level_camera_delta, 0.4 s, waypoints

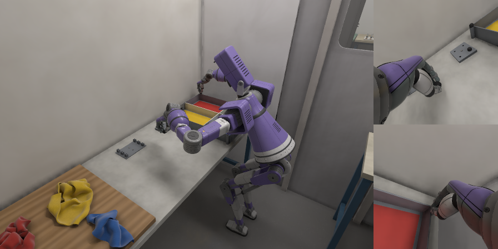R 109 869 1993, 0 100 0, -61 0 79, 2, tips 17 41 122, 21 52 123, 3 64 127, -13 53 122. L -167 829 1285, 1 100 -1, 79 -1 -61, 11, tips 15 -33 124, 21 -61 125, 4 -59 126, -13 -54 122. Base. Camera 1760, -1 52 85, 100 2 0

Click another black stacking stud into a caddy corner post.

R500503502499500500498t498518492i499490495m502483493r500499500 L500501500500500501489t502481493i499512495m500507496r500500500 B499500500
